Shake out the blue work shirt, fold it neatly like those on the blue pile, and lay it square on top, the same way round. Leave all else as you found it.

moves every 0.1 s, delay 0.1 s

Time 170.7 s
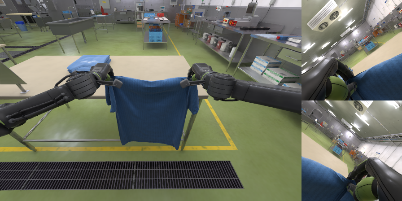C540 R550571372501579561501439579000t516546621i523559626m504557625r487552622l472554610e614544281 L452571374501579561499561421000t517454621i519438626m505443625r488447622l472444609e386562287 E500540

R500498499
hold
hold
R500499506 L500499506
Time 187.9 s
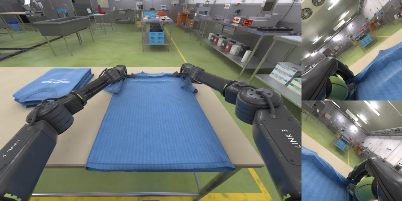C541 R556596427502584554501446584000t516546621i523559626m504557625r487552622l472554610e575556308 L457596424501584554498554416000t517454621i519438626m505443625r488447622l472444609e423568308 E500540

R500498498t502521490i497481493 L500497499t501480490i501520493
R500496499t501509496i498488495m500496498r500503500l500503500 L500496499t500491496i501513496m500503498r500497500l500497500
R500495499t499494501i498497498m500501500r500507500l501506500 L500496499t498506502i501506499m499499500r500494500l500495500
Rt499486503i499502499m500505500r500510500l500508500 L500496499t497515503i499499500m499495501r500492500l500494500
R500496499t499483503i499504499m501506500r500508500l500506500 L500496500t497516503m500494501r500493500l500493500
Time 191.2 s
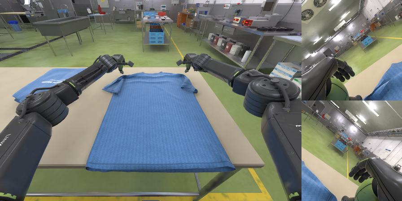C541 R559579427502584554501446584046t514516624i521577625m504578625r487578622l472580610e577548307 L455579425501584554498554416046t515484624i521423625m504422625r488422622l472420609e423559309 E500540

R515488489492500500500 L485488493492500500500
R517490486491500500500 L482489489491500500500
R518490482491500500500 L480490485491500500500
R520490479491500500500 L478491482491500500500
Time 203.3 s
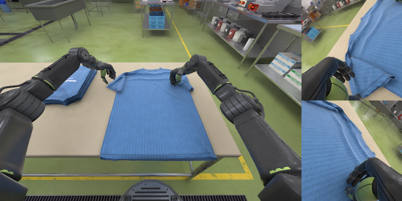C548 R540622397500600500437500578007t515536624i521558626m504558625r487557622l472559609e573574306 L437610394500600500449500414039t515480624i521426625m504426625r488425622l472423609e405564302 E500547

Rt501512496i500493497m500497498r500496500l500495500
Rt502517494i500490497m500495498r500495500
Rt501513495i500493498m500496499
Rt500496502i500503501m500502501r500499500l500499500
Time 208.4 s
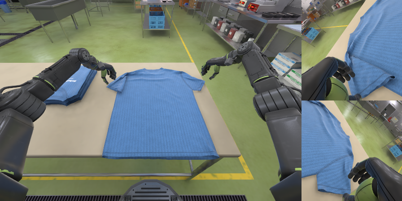C548 R587603394497600505438494578036t515521624i521572625m504572625r487573622l472575610e591564301 L437610394500600500448500414039t515480624i521426625m504426625r488425622l472423609e405565302 E500547

R491497491497494498500
R496499495
hold
hold
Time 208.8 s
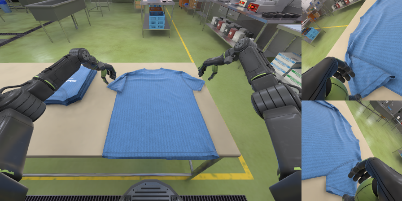C548 R583603391500600500430500572039t515520624i521574625m504574625r487575622l472576610e590563302 L437610394500600500448500414039t515480624i521426625m504426625r488425622l472423609e405565302 E500547

R500499498
hold
R499499498
hold
R499499498
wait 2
L500503498
L499508498
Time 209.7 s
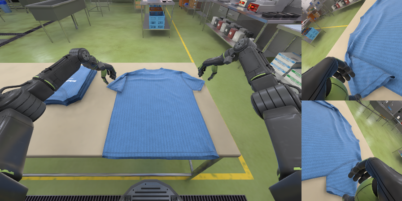C548 R583603391500600500431500572039t515520624i521574625m504574625r487575622l472576610e590563302 L437610394500600500448500414039t515480624i521426625m504426625r488425622l472423609e405565302 E500547

L499513498
L499517498
L499519498
L499517498
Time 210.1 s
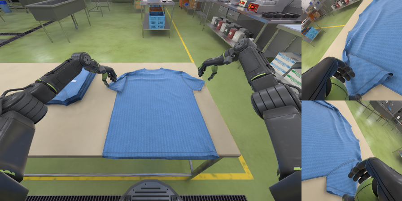C548 R583603391500600500431500572039t515520624i521574625m504574625r487575622l472576610e590563302 L437616394500600500448500414040t515480624i521426625m504426625r488425622l472423609e405567302 E500547

L499514498
L499510498
L500505499
Lm500499500
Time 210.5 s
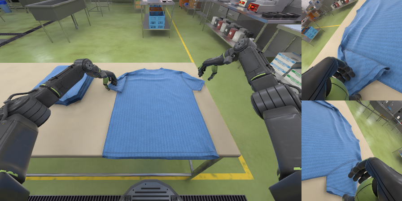C548 R583603391500600500431500572039t515520624i521574625m504574625r487575622l472576610e590563302 L436622394500600500449500414039t515480624i521426625m504426625r488425622l472423609e405571301 E500547

hold
hold
Lt500499500r500505500l500505500
Lt500495499i500502500m500501500r500506500l500506500
Lt500497500i500503500m500503500r500503500l500503500
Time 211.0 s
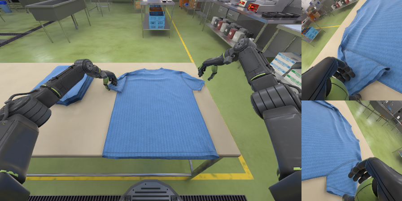C548 R583603391500600500431500572039t515520624i521574625m504574625r487575622l472576610e590563303 L437623394500600500448501414039t515480624i521426625m504426625r488426622l472424609e406571301 E500547

Lt500493499i500503500m500501500r500503500l500503500
R499499498 Lt500500501m500502500r500499500l500499500
Lt500495499i500503500r500503500l500503500
Lt501490498i500506499m500503500r500503500l500503500
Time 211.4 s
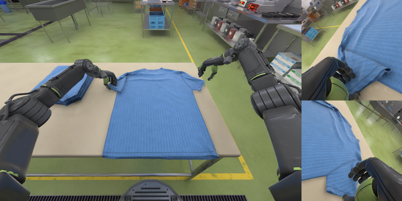C548 R582603391500600500430500572039t515520624i521574625m504574625r487575622l472576610e590563303 L437623394500600501448501414031t515475624i521429625m504428625r488431622l472428609e406571301 E500547

Lt501482495i500510498m500505499r500504500l500504500
Lt501483495i500510498m500505499r500503500l501503500
Lt501488496i500508498m500505499r500503500l501503500
Lt501494499i500505499m500504500r500503500l500504500
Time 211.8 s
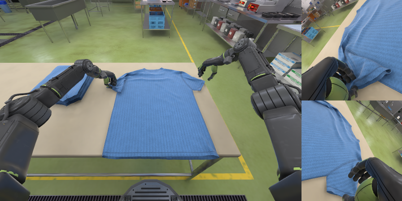C548 R582603391500600500431500572039t515520624i521574625m504574625r487575622l472576610e590563302 L437623394500600500448500414009t516460620i521438624m504434624r488434622l472432609e406571301 E500547

Lt500498500r500503500
Lt500497499i500504499m500503500r500503500l500503500
Lt500497499r500503500l500503500
Lt500496499i499505499m500503500
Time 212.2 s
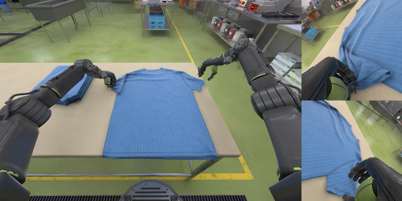C548 R582603391500600500431500572039t515520624i521574625m504574625r487575622l472576610e590563302 L436623394500600500449500414001t516455619i521440623m504438623r488438622l472437609e406571301 E500547

Lt501494499i499506499r500502500
Lt501491497i499509498m500503500r500502500l500501500
Lt502488495i500510497m500504499r500502500l500502500
Lt502486494i500512496m500505499r500503500l500503500
hold
Lt502484492i499514495m500504498
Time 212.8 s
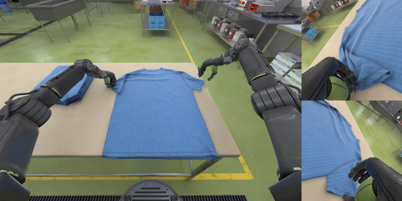C548 R582603391500600500431500572039t515520624i521574625m504574625r487575622l472576610e590563303 L436623394500600500449500414000t517455620i521440624m504443624r488443622l472441609e406571301 E500547

Lt502482491i499515495m500505498r500502500l500502500
Li499516494
Lt502481490
Li499517494m501505498r500501500
Lt502480490l501501500
hold
Lm500505498r500501500l500501500
Lt502479490i498517493m500506498l500501500
Li498518493r500501500
Lt502479489r500501500l500501500
Lt502479489r500501500l500501500
Lm501506498r500501500
L500502498
Lt501478489i497519493
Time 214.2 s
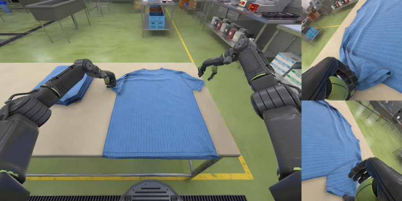C548 R582603391500600500431500572039t515520624i521574625m504574625r487575622l472576610e590563303 L436622394500600500449500414000t518454621i523441625m504445624r488447622l472445609e406571301 E500547

Lm500506497r500501500l500501500
hold
Lt502477488i499520492r500501500l500501500
Lm500507497
L496502500501502500500l500501500
L492501501503505500500r500501500
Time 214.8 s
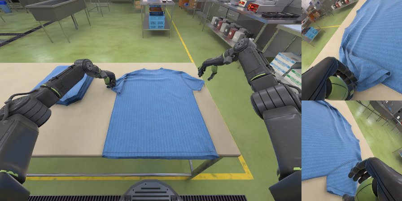C548 R582603391500600500431500572039t515520624i521574625m504574625r487575622l472576610e590563303 L437622394500600500448500414000t516454622i520441626m504445624r488448622l472446609e405571302 E500547

L489498502505508500500
L488495503507510500500
L490491503508512500500i500521492
L494488502508512500500
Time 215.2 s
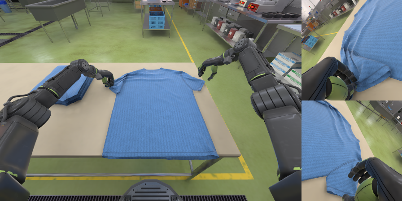C548 R582603391500600500431500572039t515520624i521574625m504574625r487575622l472576610e590563302 L433622396501600507439507421000t516454622i520440626m503446624r488449622l472447609e405572300 E500547

L497486501507511501500
L500485501506510502500t502477488r500501500l500501500
L504482501506509503500m501507497
L509480501505508504500
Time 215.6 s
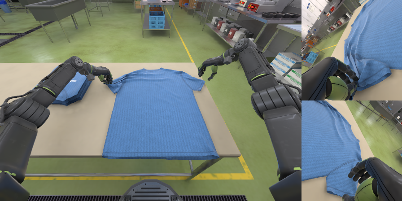C548 R582603391500600500431500572039t515520624i521574625m504574625r487575622l472576610e590563302 L431616398502598518427513434000t517453621i525442626m503446624r488449622l472447609e405571300 E500547

L512477501505507504500
L516475500505507504500i495521491
L514478499504506503500
L511483499503504502500e502490504
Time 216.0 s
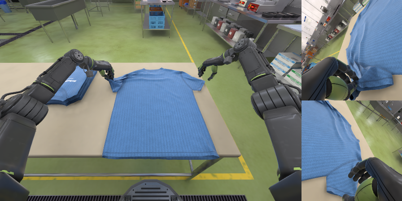C548 R583603391500600500431500572039t515520624i521574625m504574625r487575622l472576610e590563302 L436607399498597526418514444000t518452621i526442626m503447624r488450622l472448609e405568301 E500547

L507490499502502501500i491518492m501507497
Lr500501500l500501500
L500499498500500500500
Li497520492
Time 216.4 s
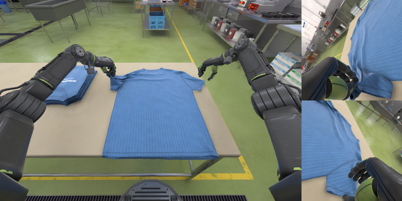C548 R583603391500600500431500572039t515520624i521574625m504574625r487575622l472576610e590563302 L439603399497596529416514447000t516449620i523443626m503447624r488450622l472448609e404566302 E500547

hold
L500498499
Lt501480489i491516492
Li490515493
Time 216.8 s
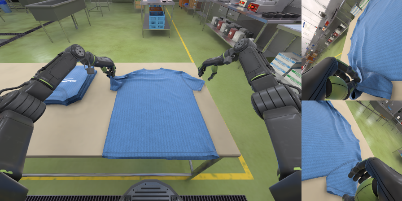C548 R582603391500600500431500572039t515520624i521574625m504574625r487575622l472576610e590563302 L439603399497596529416513447000t518449620i530447625m504447625r488451622l472449609e404566302 E500547

hold
Li496519492
hold
hold
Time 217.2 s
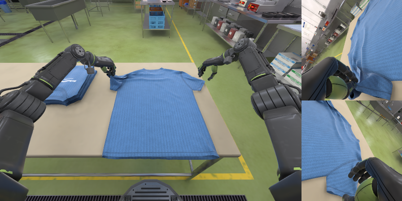C548 R582603391500600500431500572039t515520624i521574625m504574625r487575622l472576610e590563302 L439603399497596529416513447000t515448620i524444626m503446625r488451622l472449609e404566302 E500547

Li491516492
Li491515493m501510495r500501500
hold
Li497519492m502510496
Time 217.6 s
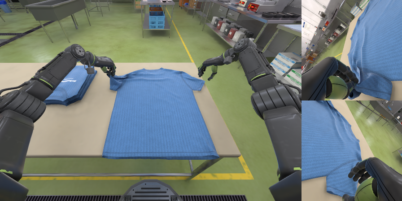C548 R582603391500600500431500572039t515520624i521574625m504574625r487575622l472576610e590563302 L439603399497596529416513447000t515447620i523444626m503445625r488451622l472449609e404566302 E500547

hold
Li492516493
Ll500501500
hold
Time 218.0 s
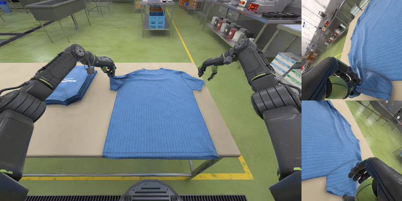C548 R583603391500600500431500572039t515520624i521574625m504574625r487575622l472576610e590563302 L439603399497596529416513447000t517446619i528449625m503444626r488452622l472449609e404566302 E500547

Li493515493
hold
Li495517492
hold
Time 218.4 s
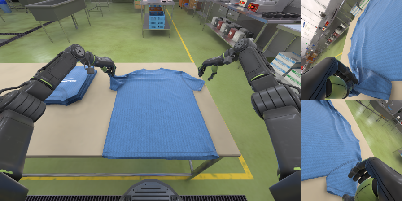C548 R582603391500600500431500572039t515520624i521574625m504574625r487575622l472576610e590563302 L439603399497596529416513447000t511445618i520445626m502440628r488452622l472450609e404566302 E500547

Li501519491m503516492
hold
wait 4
L504495498501501501500
L509489498501502502500
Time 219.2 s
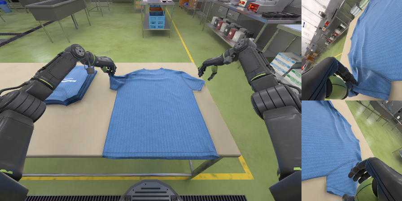C548 R583603391500600500431500572039t515520624i521574625m504574625r487575622l472576610e590563302 L439602399497596529416513448000t509445618i518445626m503438629r488452622l472450609e404566302 E500547

L514484499501502504500
L518481499502503505500t509485492
L520481499502504505500
L521482499502504505500
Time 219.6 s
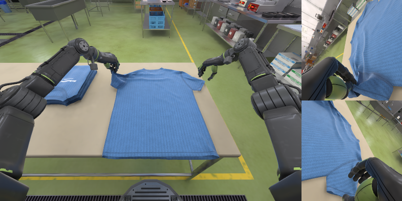C548 R582603391500600500431500572039t515520624i521574625m504574625r487575622l472576610e590563302 L446596399493595531413509452000t509445618i518445626m503438629r488452622l472450609e406563303 E500547

L522484499502503505500
L523486499502503505500
L523488499501503505500
L524488499501503504500
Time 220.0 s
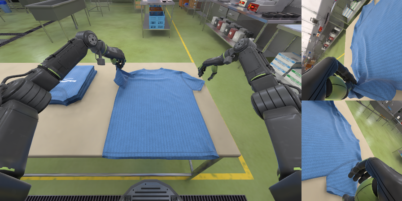C548 R582603391500600500431500572039t515520624i521574625m504574625r487575622l472576610e590563302 L456590399487593534410504456000t509445618i518445626m503438629r488452622l472450609e411559306 E500547

L525489499501503504500
L526490498501503505500
L526492498501502505500
L526495499501502504500
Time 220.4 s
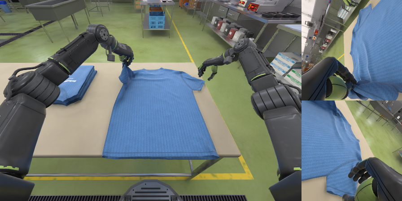C548 R582603391500600500431500572039t515520624i521574625m504574625r487575622l472576610e590563302 L467586399482592536408498460000t509445618i518445626m503438629r488452622l472450609e418555309 E500547

L525498499501502504500
Re497499502 L525501499501502505500e522493506
L524504499501502505500
L524507499501501505500
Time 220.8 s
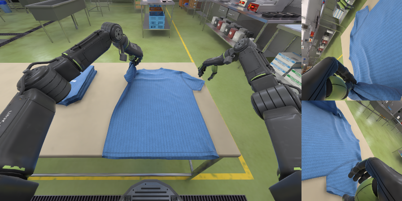C548 R582603391500600500431500572039t515520624i521574625m504574625r487575622l472576610e590563302 L478586399477590538407492463000t509445618i518445626m503438629r488452622l472450609e427552311 E500547

L524511499500501505500
L524513499500501505500
L523514498501501505500
L521513498501501505500
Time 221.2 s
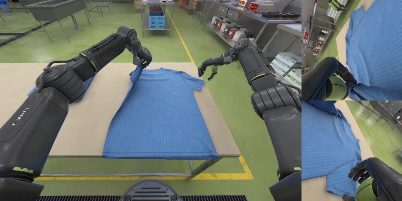C548 R582603391500600500431500572039t515520624i521574625m504574625r487575622l472576610e590563302 L489591399471588538408485464000t509445618i518445626m503438629r488452622l472450609e437552313 E500547

L520513499500501505500
L519515499500501505500
L519516499501500505500
L518517499501500505500
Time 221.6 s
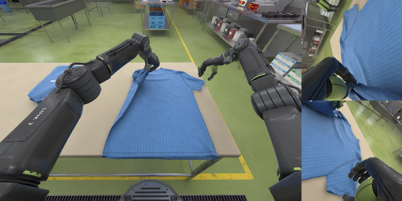C548 R582603391500600500431500572039t515520624i521574625m504574625r487575622l472576610e590563302 L498598399465585539409478465000t509445618i518445626m503438629r488452622l472450609e448554313 E500547

L517519499501500504500
L516520499501500504500
L512516498500500504500
L508511497500500503500
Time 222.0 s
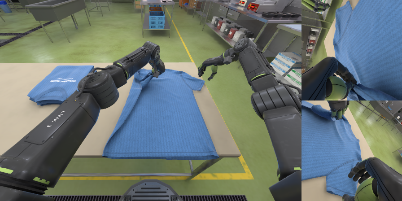C548 R582603391500600500431500572039t515520624i521574625m504574625r487575622l472576610e590563302 L505607400459582539411472465000t509445618i518445626m503438629r488452622l472450609e462556311 E500547

L503505497
hold
hold
hold
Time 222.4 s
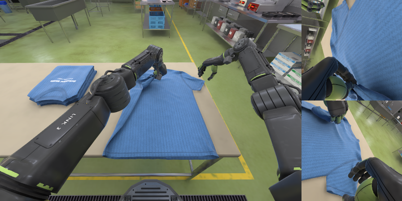C548 R582603391500600500431500572039t515520624i521574625m504574625r487575622l472576610e589563302 L507609400457581539411470465000t509445618i518445626m503438629r488452622l472450609e471557308 E500547

hold
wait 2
L501501497501500499500
L505504496502499498500
L508508495503498497500
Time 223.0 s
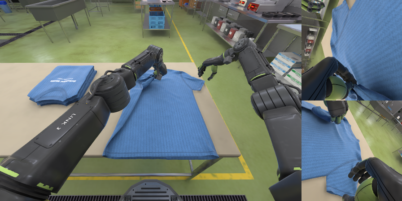C548 R582603391500600500431500572039t515520624i521574625m504574625r487575622l472576610e589563302 L507609400458581540411471465000t509445618i518445626m503438629r488452622l472450609e471557308 E500547

L510510495504498496500
L512511495505497496500
L512510496505497496500
L510508496503498496500
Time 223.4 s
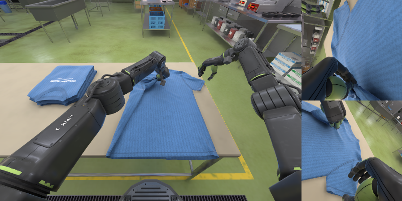C548 R582603391500600500431500572039t515520624i521574625m504574625r487575622l472576610e590563302 L512614399460581543411478460000t509445618i518445626m503438629r488452622l472450609e466561309 E500547

L506505497502499497500
L503502497
hold
hold
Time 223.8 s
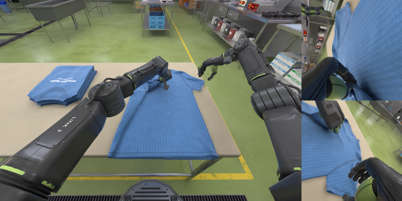C548 R582603391500600500431500572039t515520624i521574625m504574625r487575622l472576610e589563302 L516617399463581544411482457000t509445618i518445626m503438629r488452622l472450609e466564309 E500547

hold
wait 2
L497499497
L496499497
hold
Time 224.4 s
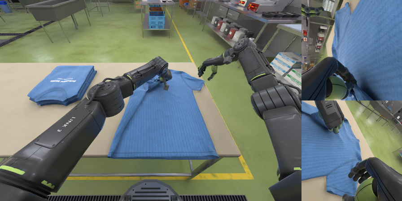C548 R582603391500600500431500572039t515520624i521574625m504574625r487575622l472576610e589563302 L516617398463581544411482458000t509445618i518445626m503438629r488452622l472450609e466564309 E500547

hold
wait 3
L498497498
Lt508491496i502516494m501515493r500498500l500498500
L498496498t506507503i502505498m501508495r500493500l500494500
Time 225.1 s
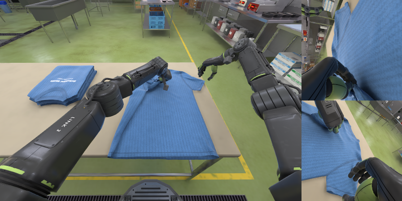C548 R582603391500600500431500572039t515520624i521574625m504574625r487575622l472576610e589563302 L515617398463581544411482458000t509445618i518445626m503438629r488452622l472450609e465564310 E500547

Lt506519506i502497499m501503496r500493500l500488501
L498496498t506525506i500488500m501498497r500490500l500488500
Lt507525507i500489501m501502497l501495499
L498497498t505522503i500487501m501495498r500492499l501494499
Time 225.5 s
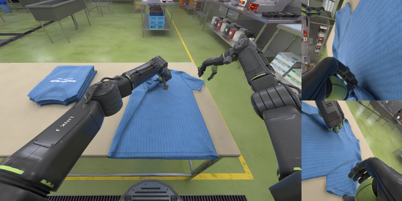C548 R582603391500600500431500572039t515520624i521574625m504574625r487575622l472576610e589563302 L515616398463581544411482458000t512457622i521445624m504439626r488444622l472439610e464564310 E500547

L498497498t501508500i500494500m500496499r500492500l500494500
L498496498t499504499i500494500m500493500r500491500l500491500
hold
L499497498
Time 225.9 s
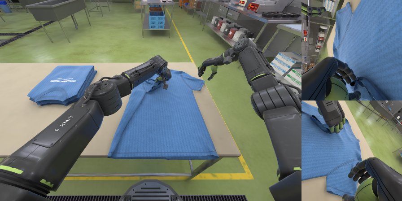C548 R582603391500600500431500572039t515520624i521574625m504574625r487575622l472576610e589563302 L515616398463581544411482458027t516475624i521433625m504434625r488434622l472432609e464563310 E500547

hold
hold
hold
L497489497t500502500i500499500m500498500r500498500l500498500e496493501
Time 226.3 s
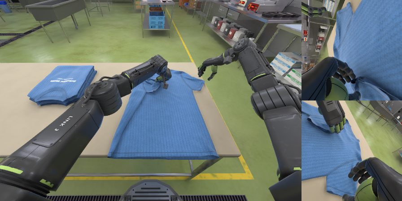C548 R582603391500600500431500572039t515520624i521574625m504574625r487575622l472576610e589563302 L515615398463581544411482458029t515475624i521431625m504431625r488431622l473429609e464563310 E500547

L496477496t500504500i500496500m500496500r500496500l500496500e491486503
L491468495500499499500
L488465493499499498500m500497500r500497500l500497500
L482467491497499496500
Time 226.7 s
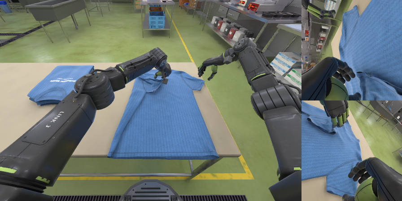C548 R582603391500600500431500572039t515520624i521574625m504574625r487575622l472576610e589563302 L513605397463582544411483457036t515479624i521427625m504428625r488427622l473425609e459558312 E500547

L476472490495498493500t500501500i500499500
L469475489493497492500
L464477487493498492500t500502500m500499500r500499500l500499500
L458478486493498492500e456493496
